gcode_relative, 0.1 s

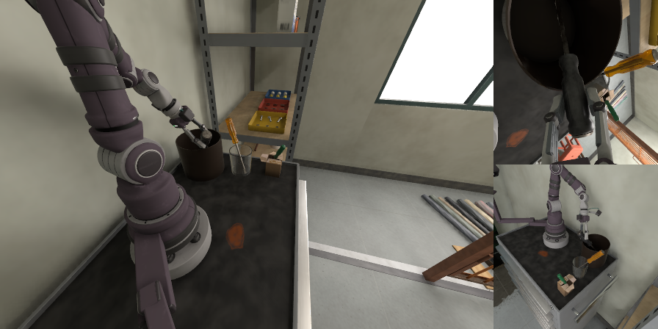R 153 169 1125, 53 6 -85, 70 53 48, 29. Camera 44 -266 1360, 40 68 -61, 86 -51 0

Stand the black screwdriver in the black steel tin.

G91 G1 X0.0 Y0.0 Z0.0 A0.0 B0.0 C0.0 S50.7
